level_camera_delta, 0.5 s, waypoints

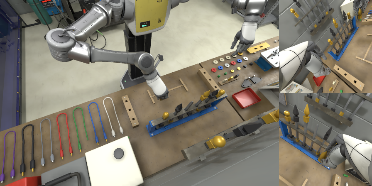R 121 669 349, 18 98 10, 49 0 -87, 10, tips 16 32 134, 17 68 135, 7 48 68, -11 46 61. L 535 580 588, 0 100 0, 10 0 99, 20, tips 14 -25 134, 17 -76 135, 7 -47 80, -11 -43 71. Base. Camera 1727, 0 88 47, 100 0 0

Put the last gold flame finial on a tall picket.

R613397466500476500490t501511497i501489497m500500500r500500500 L500500500500500500499t500500500i500501500m500500500r500500499 B500500500
